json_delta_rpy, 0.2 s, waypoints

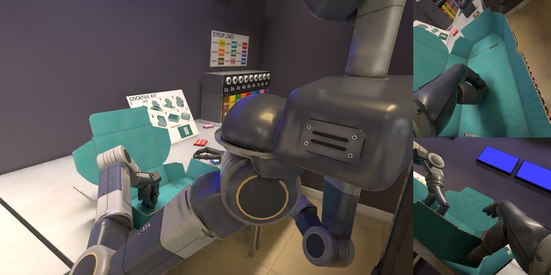R 491 -79 974, 71 55 -45, 35 27 89, 96, tips 16 -15 122, 21 106 124, 4 106 125, -13 106 121, -28 103 103. L 524 119 896, 3 -6 -100, -41 91 -7, 0, tips 15 -48 122, 22 -52 125, 6 -49 124, -13 -51 122, -27 -53 109. Base. Camera -110 499 1368, 68 -66 -31, -69 -72 4

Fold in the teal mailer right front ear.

{"right": {"position": {"x": 12.9, "y": 10.7, "z": 6.5}, "rotation": {"roll": -1.3, "pitch": 1.7, "yaw": 3.9}, "thumb": {"thumb_x": -1.0, "thumb_y": 3.6, "thumb_z": 1.0}, "index": {"index_x": -0.1, "index_y": -0.1, "index_z": -0.5}, "middle": {"middle_x": 0.1, "middle_y": 0.3, "middle_z": -0.1}, "ring": {"ring_x": 0.0, "ring_y": 0.2, "ring_z": 0.0}, "little": {"little_x": 0.0, "little_y": 0.8, "little_z": -0.3}}, "left": {"position": {"x": 1.1, "y": 1.4, "z": -10.3}, "rotation": {"roll": 0.8, "pitch": 0.2, "yaw": 0.1}, "thumb": {"thumb_x": 5.4, "thumb_y": -27.9, "thumb_z": -16.7}, "index": {"index_x": -2.7, "index_y": 18.1, "index_z": -8.6}, "middle": {"middle_x": -0.6, "middle_y": 8.2, "middle_z": -4.4}, "ring": {"ring_x": 0.0, "ring_y": -0.1, "ring_z": 0.0}, "little": {"little_x": -0.7, "little_y": -0.8, "little_z": -0.1}}, "base": {"forward": 0.1, "left": 0.0, "turn_left": 0.0}}
